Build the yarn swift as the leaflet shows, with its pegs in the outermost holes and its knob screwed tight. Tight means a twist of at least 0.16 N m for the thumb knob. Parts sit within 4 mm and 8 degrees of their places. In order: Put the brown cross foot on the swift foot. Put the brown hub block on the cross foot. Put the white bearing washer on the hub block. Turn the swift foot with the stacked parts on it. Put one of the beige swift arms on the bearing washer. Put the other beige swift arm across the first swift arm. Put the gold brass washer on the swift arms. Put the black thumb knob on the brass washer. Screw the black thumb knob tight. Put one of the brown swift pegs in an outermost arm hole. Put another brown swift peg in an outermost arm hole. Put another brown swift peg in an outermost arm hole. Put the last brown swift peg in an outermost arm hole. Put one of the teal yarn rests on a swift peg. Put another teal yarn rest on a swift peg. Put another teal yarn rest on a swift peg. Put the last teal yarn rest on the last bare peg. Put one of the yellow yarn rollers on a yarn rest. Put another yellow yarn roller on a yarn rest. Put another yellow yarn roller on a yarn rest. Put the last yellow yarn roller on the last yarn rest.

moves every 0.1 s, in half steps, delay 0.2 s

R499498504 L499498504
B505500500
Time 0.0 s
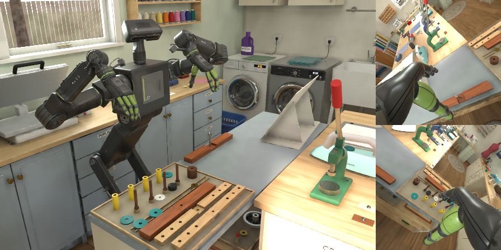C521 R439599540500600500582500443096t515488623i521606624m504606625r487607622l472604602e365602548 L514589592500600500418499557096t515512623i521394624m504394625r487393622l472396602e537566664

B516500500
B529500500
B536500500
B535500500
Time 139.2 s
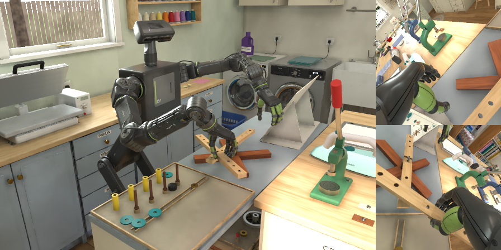C521 R528632517500600500591501542025t515526624i521566626m503566626r487565622l472562610e448619530 L585626587500600500443500582065t515493625i521414625m504414626r488413622l473411609e565579684

R518498552500474500500
R519498556500476500500
R523498559500480500500
R525498561500482500500
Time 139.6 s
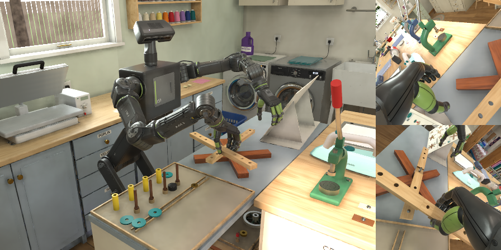C521 R532632526500600500581500558025t515526624i521566626m503566626r487565622l472562610e454619532 L585626587500600500443500582065t515493625i521414625m504414626r488413622l473411609e565579684

R528500563500484500500
R530500564502486500500
R530498566502486500500
R530498566500486500500
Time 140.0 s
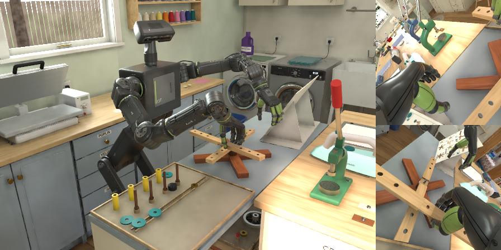C521 R539632541500600500571500570025t515526624i521566626m503566626r487565622l472562610e460620536 L585626587500600500443500582065t515493625i521414625m504414626r488413622l473411609e565579684

R532498566500488500500
R534498564500488498500
R531500560500488498500
R527500555500490500500
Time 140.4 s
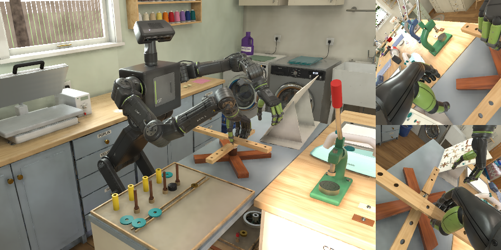C521 R546633555500600500563500577025t515526624i521566626m503566626r487565622l472562610e468620541 L585626587500600500443500582065t515493625i521414625m504414626r488413622l473411609e565579684

R519502544500492500500
R513506530500494500500
R504510516
R499510504
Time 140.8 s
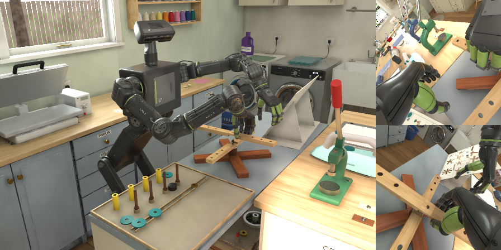C521 R552633565500600500558500582025t515526624i521566626m503566626r487565622l472562610e475620546 L585626587500600500443500582065t515493625i521414625m504414626r488413622l473411609e565579684

hold
R498500500
hold
hold
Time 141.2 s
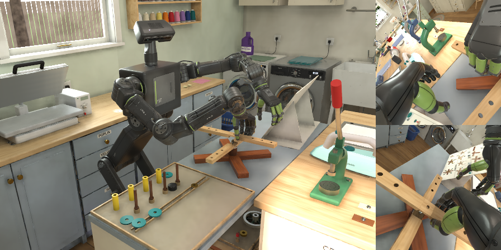C521 R553636567500600500557500582025t515526624i521566626m503566626r487565622l472562610e476621547 L585626587500600500443500582065t515493625i521414625m504414626r488413622l473411609e565579684

hold
hold
R496498499
Rt499541482r501492497
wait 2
R496498501
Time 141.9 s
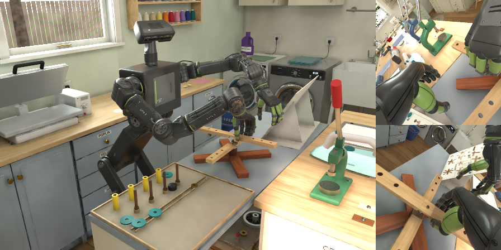C521 R553636566500600500557500582025t515526624i521566626m503566626r487565622l472562610e476621547 L585626587500600500443500582065t515493625i521414625m504414626r488413622l473411609e565579684

R496500501502498500500
R496504499504496501500t503542481i499476490r501493497
R496506499504496501500
R496504501504496501500
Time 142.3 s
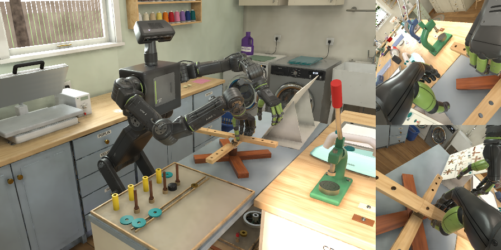C521 R552636566500600500557500582025t513525624i521565626m504566625r487566622l472562610e476621547 L585626587500600500443500582065t515493625i521414625m504414626r488413622l473411609e565579684

R496504501
R496504501502498500500r501494498
R496504501
R496504501
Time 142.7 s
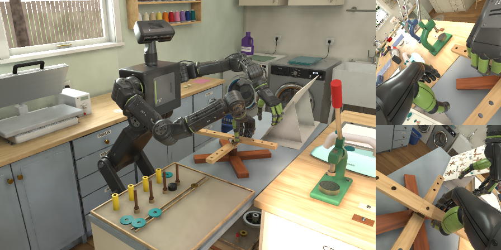C521 R552638566498600503554498584025t513525624i520565625m503566625r488566621l472562610e476622547 L585626587500600500443500582065t515493625i521414625m504414626r488413622l473411609e565579684

R498504500
R498504500
R498506500t504542481r500494498l499500500
R498506500
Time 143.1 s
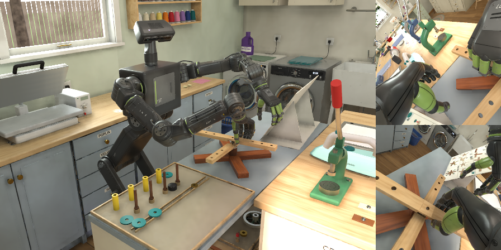C521 R552639566499600504554497584025t513525624i520565625m503566625r488566621l472562610e475623547 L585626587500600500443500582065t515493625i521414625m504414626r488413622l473411609e565579684

R496506501
R496506501
R498496500
Rt505542481l501500500
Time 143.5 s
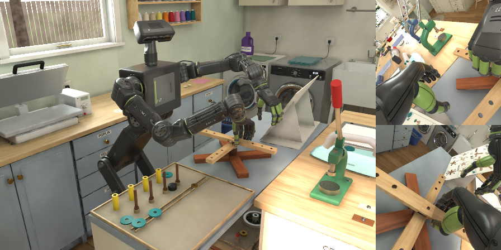C521 R552640566499600504554497584025t513525624i520565625m503566625r488566621l471562610e475624548 L585626587500600500443500582065t515493625i521414625m504414626r488413622l473411609e565579684

hold
hold
hold
hold
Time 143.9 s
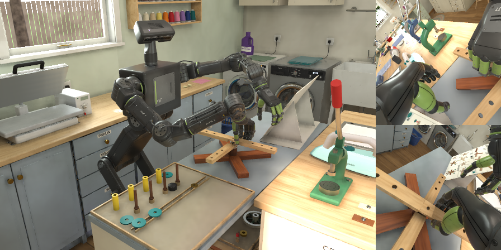C521 R552640566499600504554497584025t513525624i520565625m503566625r488566621l472562610e475623548 L585626587500600500443500582065t515493625i521414625m504414626r488413622l473411609e565579684

hold
R496496503t506543481r500495499
R496494503498504500500
R496494503496506499500
R497496505495506497500
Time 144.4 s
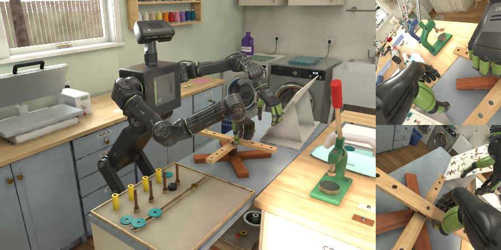C521 R552640566498600504554498584025t514525624i520565625m503566625r488566621l472562610e475623547 L585626587500600500443500582065t515493625i521414625m504414626r488413622l473411609e565579684

R497496505495506497500
hold
hold
R498496500500502500500
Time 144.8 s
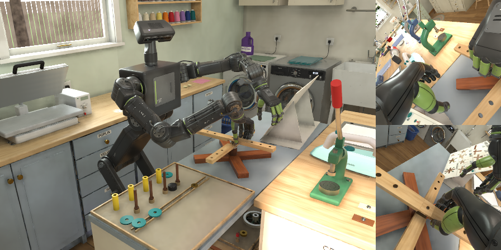C521 R552640567500600500558500582025t514525624i520565625m503566625r488565621l472562610e474624547 L585626587500600500443500582065t515493625i521414625m504414626r488413622l473411609e565579684

hold
hold
hold
R498498500500498502500
R498498500502496502500
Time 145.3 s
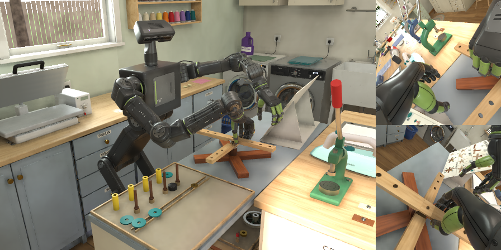C521 R552640567500600500559500581025t514525624i520565625m503566625r488565621l472562610e473624547 L585626587500600500443500582065t515493625i521414625m504414626r488413622l473411609e565579684

R500498500502496502500
R500498500503496504500
R498500500
hold
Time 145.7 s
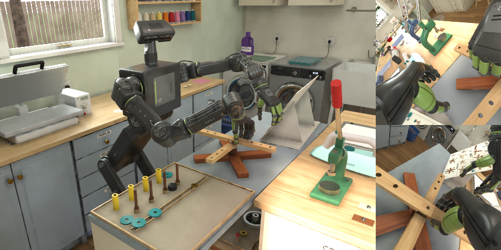C521 R552640566499600501557500582025t515525624i520565625m503566625r488565621l472562610e474624547 L585626587500600500443500582065t515493625i521414625m504414626r488413622l473411609e565579684

R496500501
R498500502
R498502502
hold
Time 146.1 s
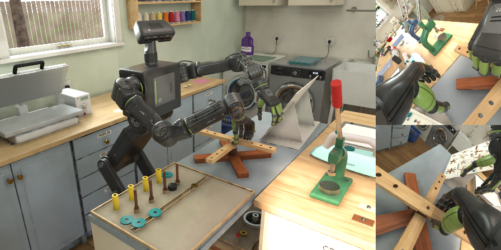C521 R552640566498600502556500583025t515525624i520565625m503566625r488565621l472562610e475623547 L585626587500600500443500582065t515493625i521414625m504414626r488413622l473411609e565579684

R498502500
R498504500
R498504500
R498502500
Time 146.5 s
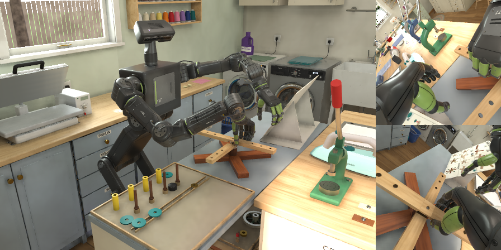C521 R552641566498600502556500583025t515525624i520565625m503566625r488565621l472562610e475624548 L585626587500600500443500582065t515493625i521414625m504414626r488413622l473411609e565579684

R498504502
R498506502
R498504500
R498502500
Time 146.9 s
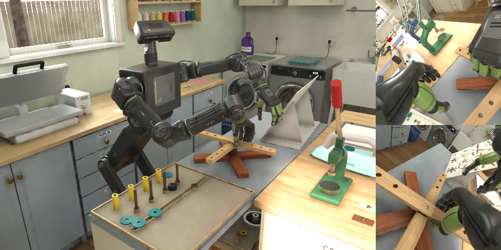C521 R552643567498600502556500583025t515525624i520565625m503566625r488565621l472562610e474625548 L585626587500600500443500582065t515493625i521414625m504414626r488413622l473411609e565579684

R498502500
R496504501
R496506501
R498496500
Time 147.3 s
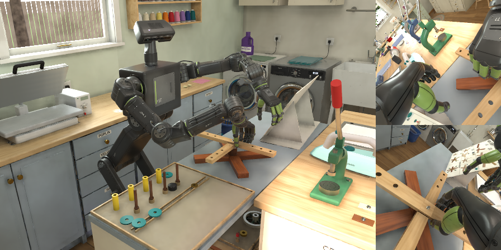C521 R552644566498600502556499583025t515525624i520565625m503566625r488565621l472562610e474625548 L585626587500600500443500582065t515493625i521414625m504414626r488413622l473411609e565579684

R498496500
hold
hold
hold
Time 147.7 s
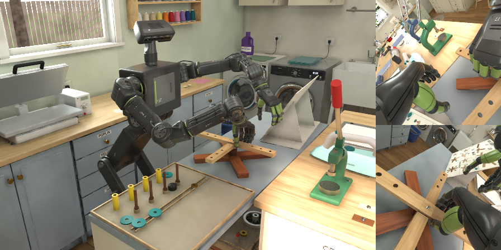C521 R552644566498600502556499583025t515525624i520566625m503566625r488565621l472562610e474625548 L585626587500600500443500582065t515493625i521414625m504414626r488413622l473411609e565579684

hold
hold
R496498501498500498500
hold
R496498501498500500500
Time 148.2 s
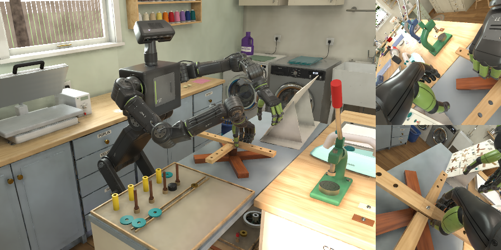C521 R552644566498600502556500583025t515525624i520566625m503566625r488565621l472562610e474625548 L585626587500600500443500582065t515493625i521414625m504414626r488413622l473411609e565579684

R496498501498500500500
R496498501
R496502501
hold
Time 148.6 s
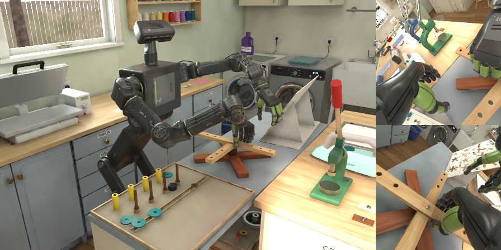C521 R552644566499600500556501583025t515525624i520566625m503566625r488565621l472562610e474625548 L585626587500600500443500582065t515493625i521414625m504414626r488413622l473411609e565579684

R498502500
R498502502t506543479i500473490m501486495l500497500
R496502503
R496500501
